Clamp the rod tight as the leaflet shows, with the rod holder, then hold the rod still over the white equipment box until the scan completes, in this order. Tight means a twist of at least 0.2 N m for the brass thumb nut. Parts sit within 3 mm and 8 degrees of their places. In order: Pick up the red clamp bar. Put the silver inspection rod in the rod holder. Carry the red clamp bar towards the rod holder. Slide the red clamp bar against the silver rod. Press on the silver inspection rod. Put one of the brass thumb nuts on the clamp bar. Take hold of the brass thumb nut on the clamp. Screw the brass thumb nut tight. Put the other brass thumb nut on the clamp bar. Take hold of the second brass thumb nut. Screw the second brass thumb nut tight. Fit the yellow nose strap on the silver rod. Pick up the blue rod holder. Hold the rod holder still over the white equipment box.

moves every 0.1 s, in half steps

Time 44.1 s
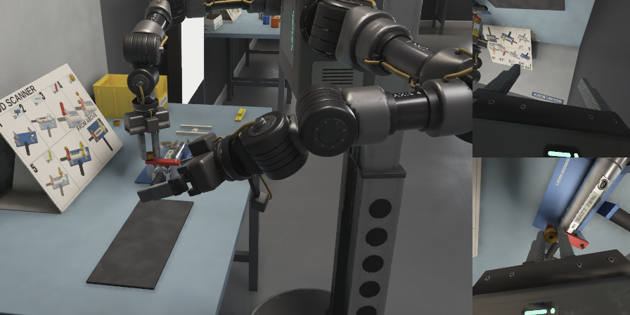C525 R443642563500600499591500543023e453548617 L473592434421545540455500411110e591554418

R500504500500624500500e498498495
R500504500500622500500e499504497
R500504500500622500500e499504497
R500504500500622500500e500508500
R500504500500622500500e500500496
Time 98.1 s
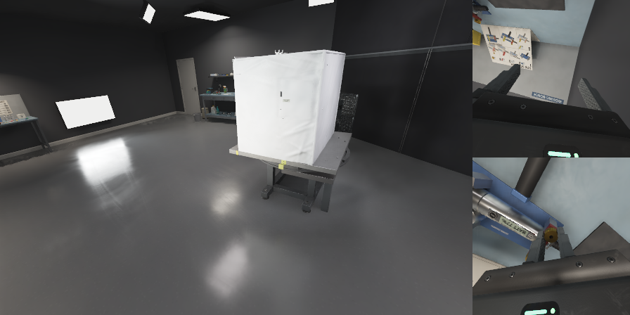C524 R405671012500600500598500522023e352578030 L524621000429545446561500421110e589582069

hold
hold
R500502500500500500515
R500502500500500500509
hold
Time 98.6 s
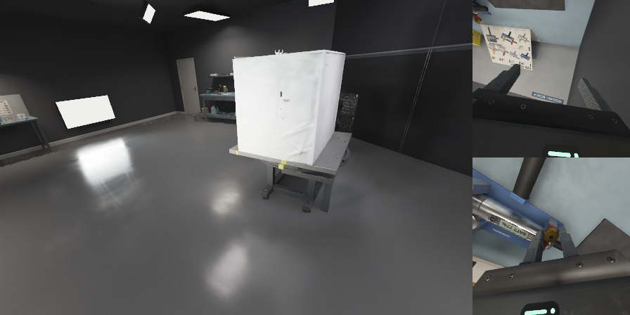C524 R405671012500600500598500519033e352579030 L524621000429546446561500421110e589582069

hold
R500498500500492500500
R498498502500452500500
R498500502500410500500
R500500500500384500500e510472496
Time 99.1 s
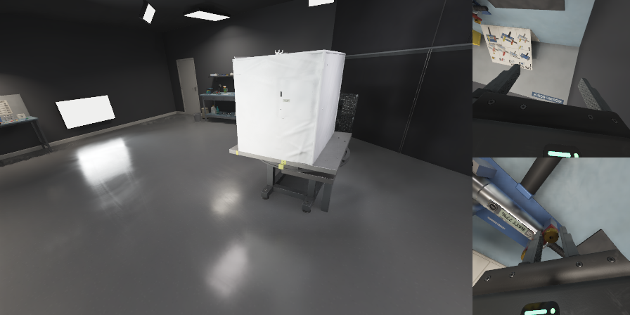C524 R405671012500600500588500548032e353577030 L524621000429546446561500421110e589582069

R500498500500380500500e512468496
R500498500500378500500e512466496
R500498500500378500500e514466496
R500500500500378500500e516470498 Le500500500
R498498498500380500500e516470498
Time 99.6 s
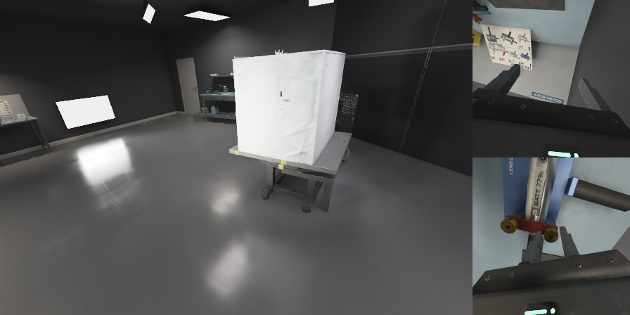C524 R405671012500600500502500600032e356569029 L524621000429545446561500421110e589581069

R500500502500380500500e516470500
R500496500500380500500
R500500502500378500500
R500498498500380500500e502488500
R498500500500378500500e500496500
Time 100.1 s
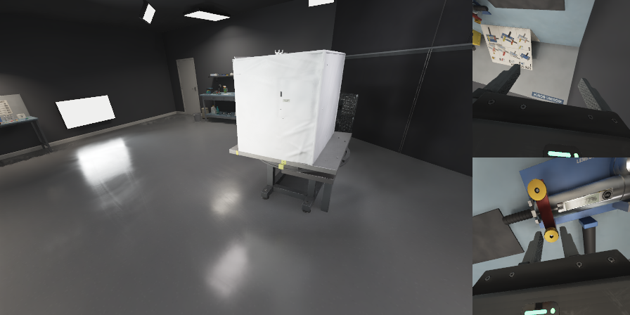C524 R405671012500600500414500551032e360563029 L524621000429546446561500421110e589583069

R498500500500378500500e496502500
R500500502500378500500e500496500
R500500500500380498500e498500500
R500500500500378500500e502496500
R498500500500378500500e498502500
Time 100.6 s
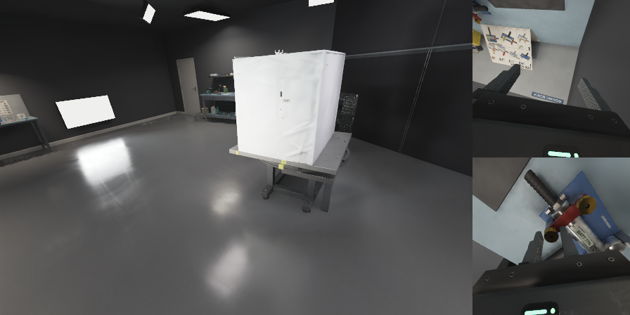C524 R405671012500600500414500449032e360563029 L524621000429545446561500421110e589582069

R500500502500380500500e498502500
R500498500500380500500e496502500
R500500500500378500500e500500500
R500500500500378500500e500498500
R500500500500378500500e500498500
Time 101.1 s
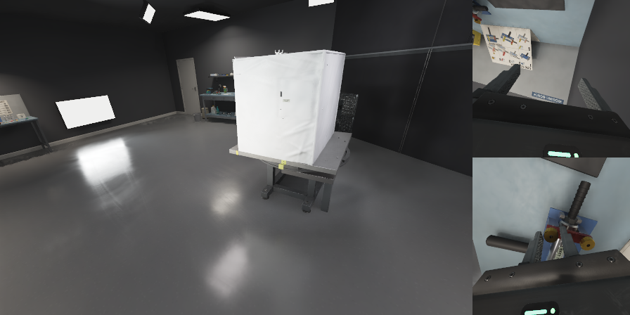C524 R405671012500600500501500400032e360563029 L524621000429546446561500421110e589582069

R500498502500378500500e500498500
R498500502500378500500
R498500500500386500468
R500500500500426500500
R500498500500470500500
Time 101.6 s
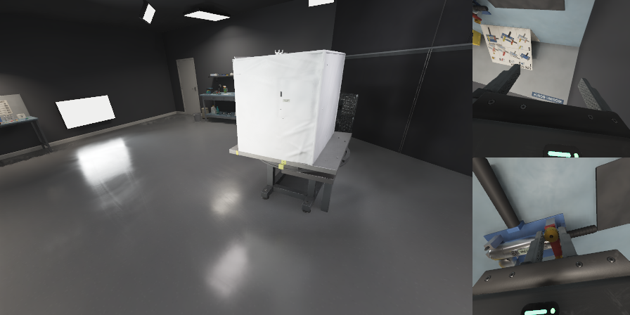C524 R405671012500600500582500442024e362560029 L524621000429546446561500421110e589582069

hold
R500500500500508500500
R500500500500548500500
R500500500500590500500
R500500500500616500500
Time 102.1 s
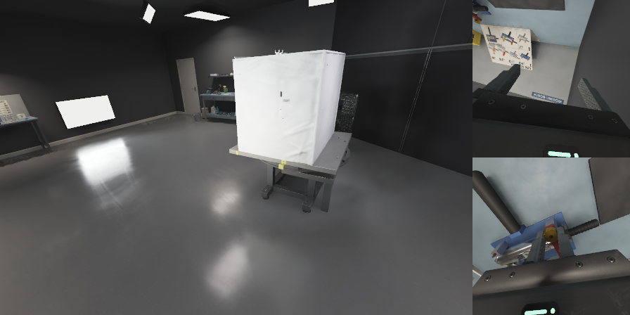C524 R405671012500600500562500422023e360562029 L524621000429546446561500421110e589582069

R500500500500620500500
R500500500500620500500
R500500500500622500500
R500500500500622498500e484526504
R500500500500622498500 Le500504502
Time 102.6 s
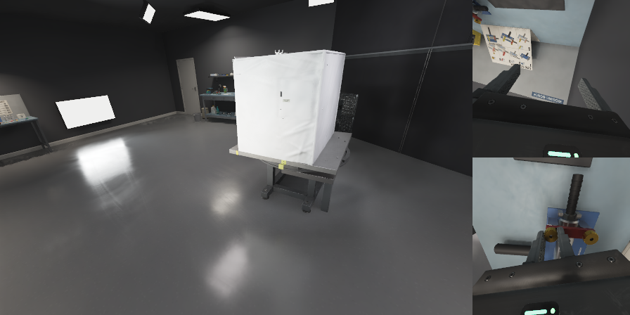C524 R405671012500600500462500407023e355570029 L524621000429546446561500421110e589583069

R502500500500620500500
R502500500500622500500
R502500502500620500500
R500500502500622500500
R500500502500622500500e496508502
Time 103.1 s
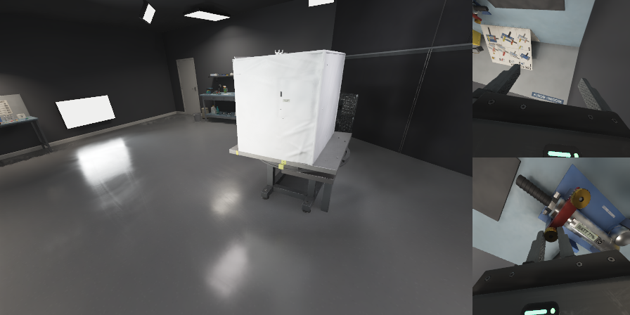C524 R405671012500600500403500476023e353577030 L524621000429546446561500421110e589583069

R500500500500622500500e500504500 Le500500500
R500500500500622500500e502494500
R500500502500620500500e500500500
R500500502500620500500e504494498
R500500502500620500500e502502498
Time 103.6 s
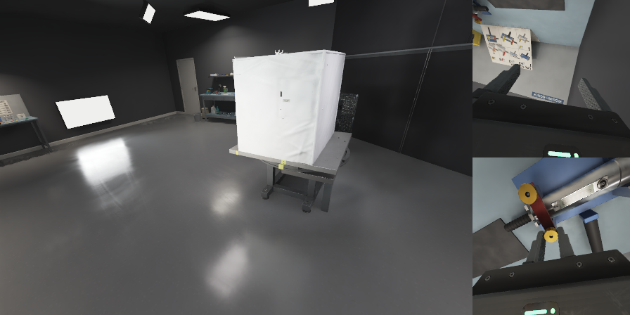C524 R405671012500600500440500580023e353576029 L524622000429546446561500421110e589582069

R500500502500620500500e502502498
R500500502500622500500e500500500
R500500502500622500500e500504500
R498500502500622500500e502498498
R498502502500622500500e500502500
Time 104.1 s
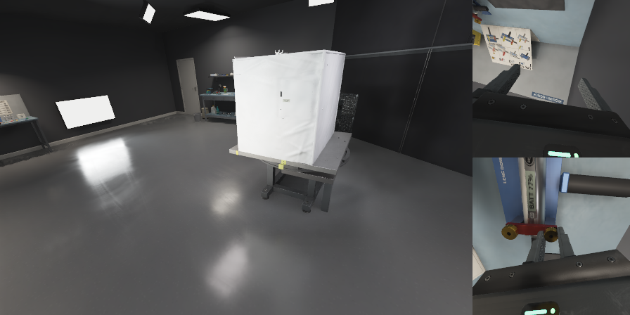C524 R405671011500600500540500592023e353577029 L524621000429546446561500421110e589582069

R498502502500622500500e502498498
R500502502500622500500e500504500
R500502502500614500500e496514502
R500502502500576500500
hold
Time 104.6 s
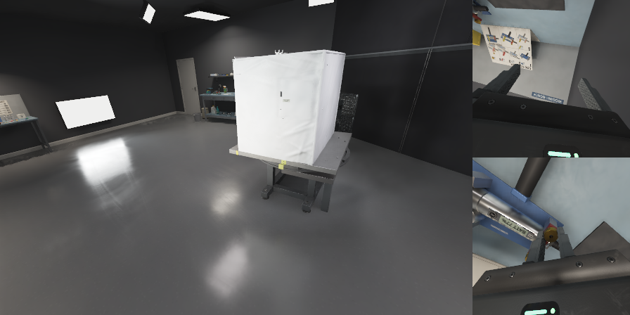C524 R405671011500600500598500522023e352578030 L524621000429546446561500421110e589582069

hold
hold
R500502502500500500514
R500502502500500500509
hold
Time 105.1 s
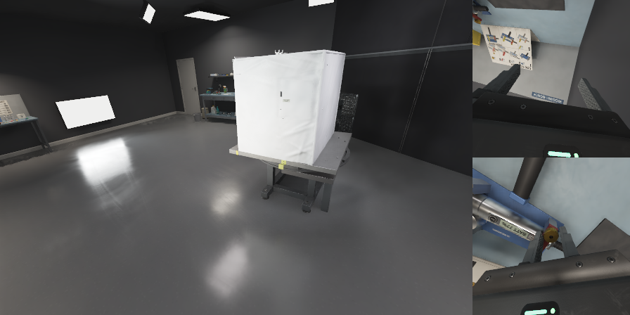C524 R405671012500600500598500519037e352578030 L524621000429546446561500421110e589582069

hold
R498498500500474500500
R498498500500430500500
R500498500500394500500
R500498500500380500506e512466496
